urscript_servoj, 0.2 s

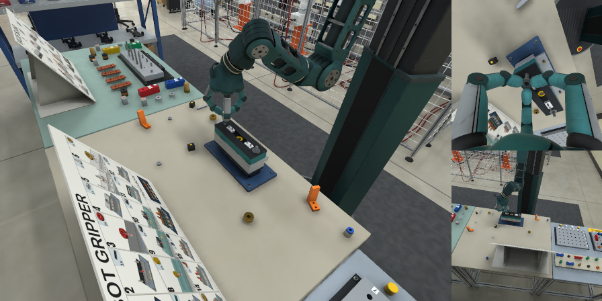R joints -20 6 119 -32 -97 -138, 438 62 126, 0 0 -100, -82 57 0, 16, tips 0 -16 136, 14 8 135, -14 8 135. Torso joints 737. Base. Camera 539 658 551, -13 -72 -68, -99 14 4
servoj([-0.3404, 0.1038, 2.0846, -0.5562, -1.6945, -2.4039])
rq_move(227)
set_thumb([0.000, -0.016, 0.136])
set_index([0.014, 0.008, 0.135])
set_middle([-0.014, 0.008, 0.135])
set_torso([0.737])
set_base([0.000, 0.000, 0.0000])

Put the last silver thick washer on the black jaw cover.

servoj([-0.3473, 0.1032, 2.0872, -0.5598, -1.6990, -2.4002])
rq_move(253)
set_thumb([0.000, -0.013, 0.133])
set_index([0.008, 0.005, 0.131])
set_middle([-0.008, 0.005, 0.131])
set_base([0.000, 0.000, -0.0005])
